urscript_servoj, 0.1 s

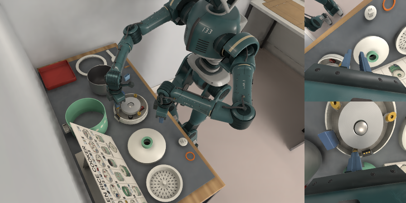R joints 73 4 -82 53 73 -85 44, 561 -22 78, 0 0 -100, -8 100 0, 0. L joints 83 50 -92 111 84 -85 16, 423 200 143, 0 0 -100, 72 70 0, 24. Torso joints 449. Base. Camera 806 659 1046, -35 -50 -79, -86 52 5
servoj([1.2807, 0.0755, -1.4394, 0.9284, 1.2745, -1.4814, 0.7677]) # right
rq_move(255) # right
servoj([1.4569, 0.8706, -1.6028, 1.9378, 1.4605, -1.4874, 0.2732]) # left
rq_move(200) # left
set_torso([0.449])
set_base([0.000, 0.000, 0.0000])

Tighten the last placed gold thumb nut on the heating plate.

servoj([1.2806, 0.0744, -1.4391, 0.9271, 1.2744, -1.4816, 0.7664]) # right
rq_move(197) # right
set_base([0.000, 0.000, -0.0003])
